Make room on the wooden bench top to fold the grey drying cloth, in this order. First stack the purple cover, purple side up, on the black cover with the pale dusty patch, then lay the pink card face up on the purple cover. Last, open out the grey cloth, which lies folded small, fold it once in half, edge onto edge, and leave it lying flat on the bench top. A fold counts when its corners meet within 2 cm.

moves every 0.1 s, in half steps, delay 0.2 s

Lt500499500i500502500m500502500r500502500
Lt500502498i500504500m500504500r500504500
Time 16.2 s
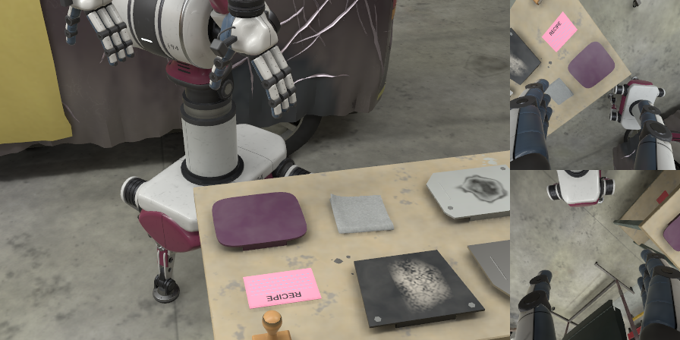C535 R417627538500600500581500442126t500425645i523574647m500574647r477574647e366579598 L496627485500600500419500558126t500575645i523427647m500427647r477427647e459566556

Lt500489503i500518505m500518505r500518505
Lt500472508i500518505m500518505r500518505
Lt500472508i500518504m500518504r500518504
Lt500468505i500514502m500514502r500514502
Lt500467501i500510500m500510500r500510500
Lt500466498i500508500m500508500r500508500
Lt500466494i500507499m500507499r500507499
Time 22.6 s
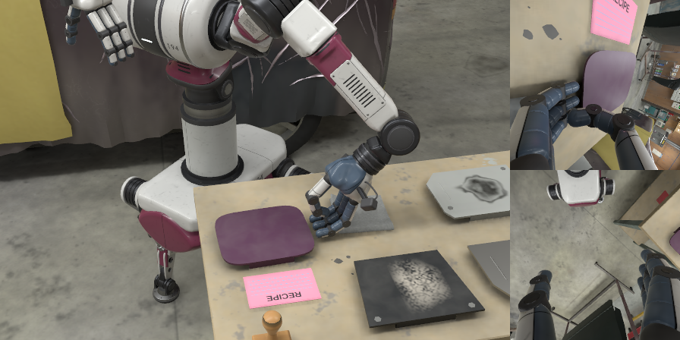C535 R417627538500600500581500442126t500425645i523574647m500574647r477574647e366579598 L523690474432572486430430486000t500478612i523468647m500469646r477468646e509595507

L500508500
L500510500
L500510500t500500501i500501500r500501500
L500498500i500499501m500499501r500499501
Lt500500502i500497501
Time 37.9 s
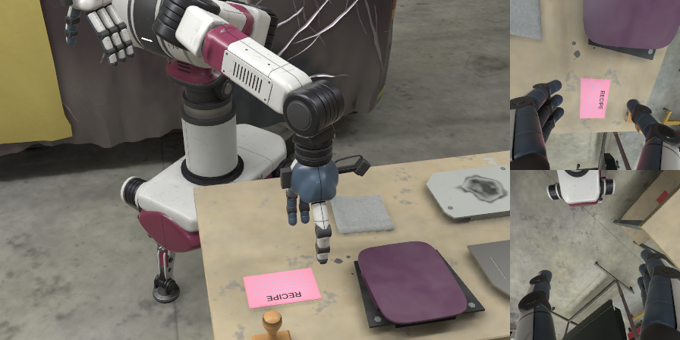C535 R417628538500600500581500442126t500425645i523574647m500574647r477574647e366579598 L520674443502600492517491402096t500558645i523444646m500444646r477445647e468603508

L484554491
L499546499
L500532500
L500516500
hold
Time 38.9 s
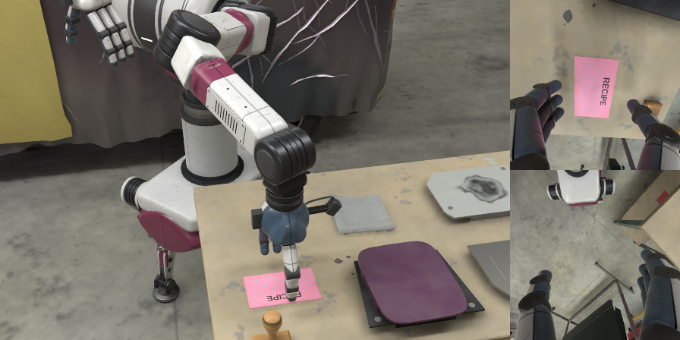C535 R417627538500600500581500442126t500425645i523574647m500574647r477574647e366579598 L509688438500600500517500401096t500558645i523444646m500444646r477445647e468613504

L501528499
L500520500500502500500
L500510500
hold
hold
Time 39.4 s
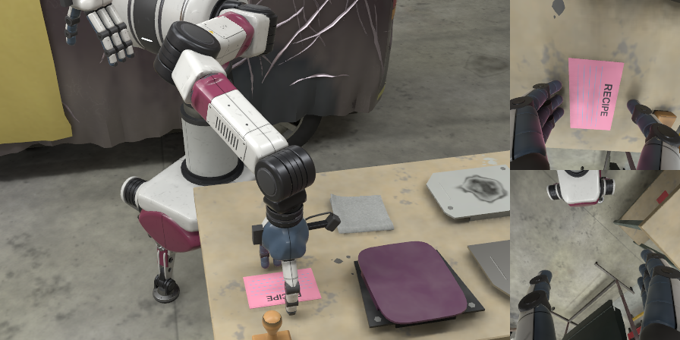C535 R417628538500600500581500442126t500425645i523574647m500574647r477574647e366579598 L509696438500600500517500401096t500558645i523444646m500444646r477445647e468618503

Lt500495500i500505500m500505500r500504500
Lt500487500i500513500m500512500r500512500
Lm500513500
Li500513500m500512500r500512500
Lt500495500i500512500m500512500r500512500
Lt500496500i500512500m500512500r500512500
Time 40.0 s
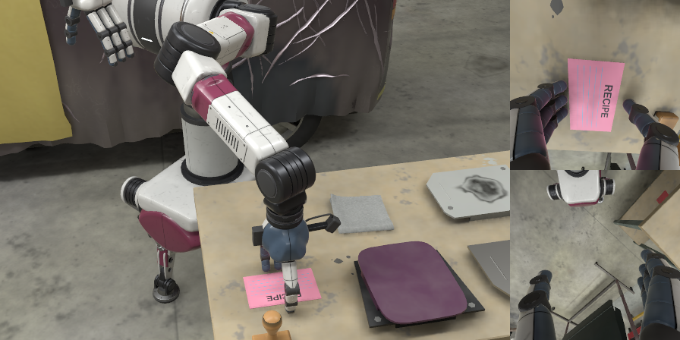C535 R417628538500600500581500442126t500425645i523574647m500574647r477574647e366579598 L510696438500600500516500401078t500549645i523453646m500453646r477453647e468618503

Lt500494500i500506500m500510500r500510500
Lt500492500i500505500m500505500r500505500
Lt500489500i500504500m500503500r500504500
L500502500t500499500i500501500m500501500r500501500
L500504500t500497500i500503500m500504500r500504500
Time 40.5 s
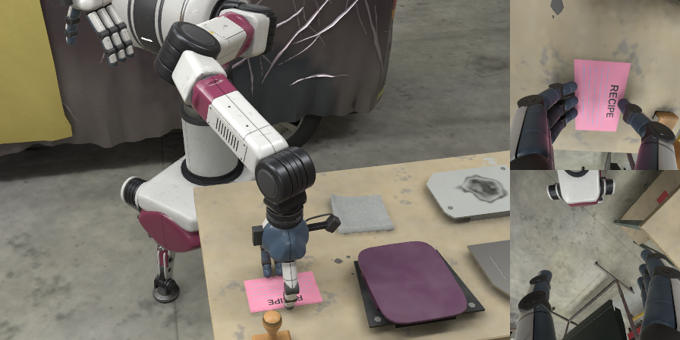C535 R417628538500600500581500442126t500425645i523574647m500574647r477574647e366579598 L510696438500600500516500401057t500542645i523466646m500468646r477467647e468618503

Lt500494499i500505499m500505499r500506499
Lt500491498i500506499m500507499r500507499
Lm500506499
hold
hold
L500492500
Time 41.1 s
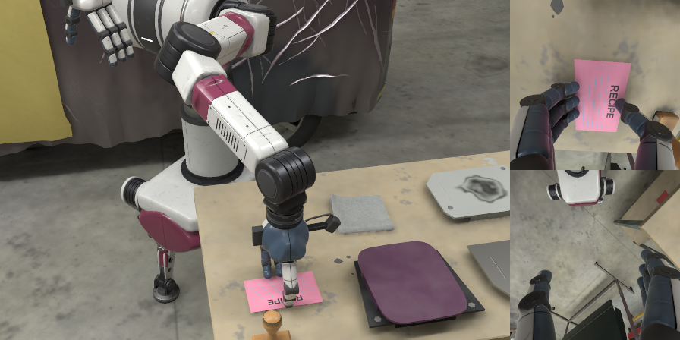C535 R417628538500600500581500442126t500425645i523574647m500574647r477574647e366579598 L509696438500600500516500401052t500539645i523469646m500469646r477469646e468618502

L500478500
L500454500
L503434500
L523422499
L547426499
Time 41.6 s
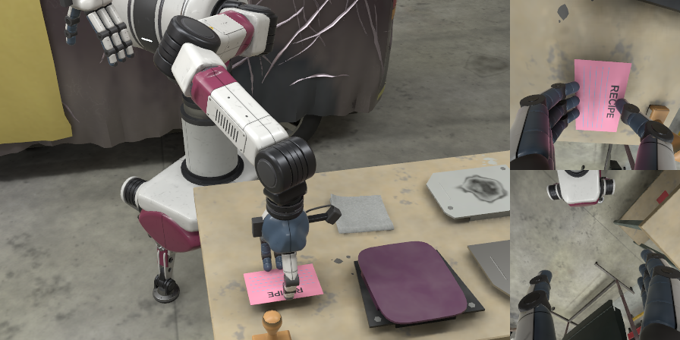C535 R417627538500600500581500442126t500425645i523574647m500574647r477574647e366579598 L510690438500600500516500401052t500540645i523469646m500469646r477470647e468615503

L576452499e553484489
L595480499e566502481
L606498498
L607502497
L606502498
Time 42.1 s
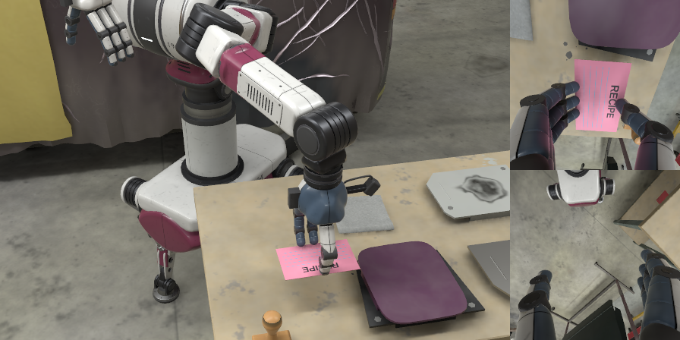C535 R417628538500600500581500442126t500425645i523574647m500574647r477574647e366579598 L527677437500600500516500401052t500540645i523469646m500469646r477470647e479609502

L606502498
L603500499
L595502499
L576512499
L554524500
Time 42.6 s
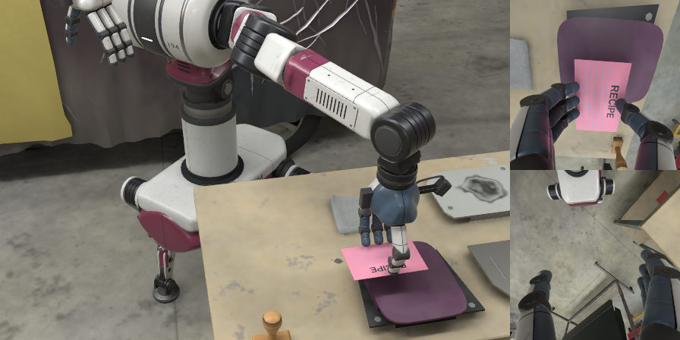C535 R417628538500600500581500442126t500425645i523574647m500574647r477574647e366579599 L554677437500600500516500401052t500540645i523469646m500469646r477470647e503613499

L528530498
L508528500
L500518500
hold
hold
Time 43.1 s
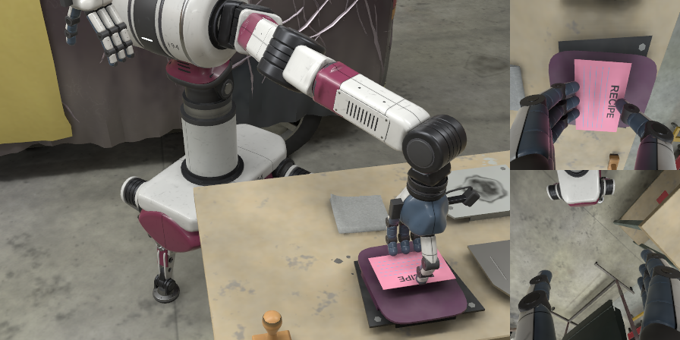C535 R417628538500600500581500442126t500425645i523574647m500574647r477574647e366579598 L564683437500600500516500401052t500540645i523469646m500469646r477470647e515618499

L500500500
hold
L500502500
L501508499
L501512499
L500514497
L499510499
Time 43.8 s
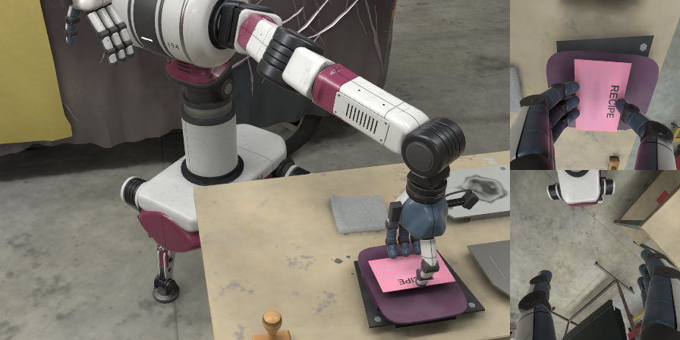C535 R417628538500600500581500442126t500425645i523574647m500574647r477574647e366579599 L564685437500600500516500401052t500540645i523469646m500469646r477470647e515619499

L500508500
L500506500
hold
hold
hold
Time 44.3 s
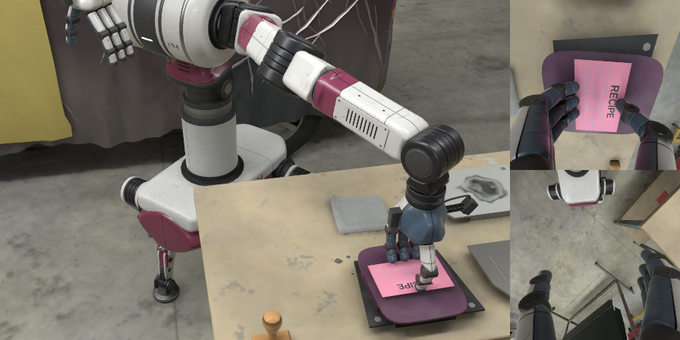C535 R417628538500600500581500442126t500425645i523574647m500574647r477574647e366579598 L564687437500600500516500401052t500540645i523469646m500469646r477470647e515620498

Lt500493500i500503500m500504500r500503500
Lt500499500i500495500m500496500r500495500
Lt500507500i500487500m500487500r500487500
Lt500509500i500484500m500484500r500484500
Lt500510500i500486500m500485500r500485500
Lt500506500i500493500m500493500r500492500
Li500498500r500497500
hold
